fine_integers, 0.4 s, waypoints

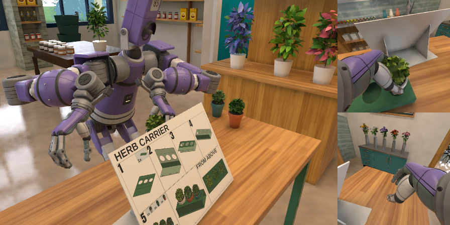R 495 -493 201, 45 -9 -89, 7 -99 13, 39, tips 15 20 124, 21 74 125, 4 74 125, -13 75 121. L 430 -151 135, 5 -45 -89, -99 -12 0, 67, tips 15 -3 126, 24 -85 126, 5 -86 125, -11 -43 56. Base. Camera 1073 -724 588, -65 64 -40, 70 71 1
49524,-49287,20121,29422,1515,6914,3922,1512,1971,12419,2141,7393,12547,385,7393,12536,-1288,7459,12131,43021,-15137,13480,20837,-18469,4995,6695,1537,-343,12570,2361,-8480,12551,540,-8596,12509,-1076,-4295,5553,0,0,0

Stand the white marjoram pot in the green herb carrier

49516,-49288,20135,29421,1514,6918,3935,1553,2003,12482,2140,7458,12546,370,7332,12575,-1287,7461,12127,43009,-15090,8920,20829,-18462,5016,5206,1898,-4747,11870,2211,-6204,12180,551,-6574,12099,-1028,-4257,5587,2,0,0
